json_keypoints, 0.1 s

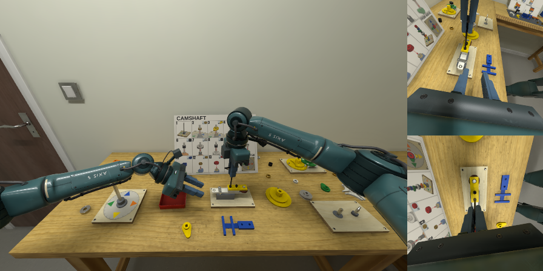R 500 -110 961, -1 1 -100, -98 -19 0, 4. L 457 8 925, 0 -85 -53, -100 0 0, 30. Base. Camera 121 -1 1311, 89 -1 -46, -1 -100 0
{"right": {"points": [500.5, -111.8, 1080.6, 511.8, -108.2, 960.6, 487.9, -112.8, 960.7]}, "left": {"points": [457.3, 110.0, 988.4, 432.4, 8.3, 924.8, 482.0, 8.2, 924.9]}, "base": [0.0, 0.0, 0.000]}

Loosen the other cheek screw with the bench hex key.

{"right": {"points": [500.5, -111.8, 1078.6, 509.9, -108.5, 958.6, 489.8, -112.4, 958.7]}, "left": {"points": [457.3, 110.1, 988.2, 432.4, 8.4, 924.6, 482.0, 8.3, 924.7]}, "base": [-0.2, 0.0, 0.000]}
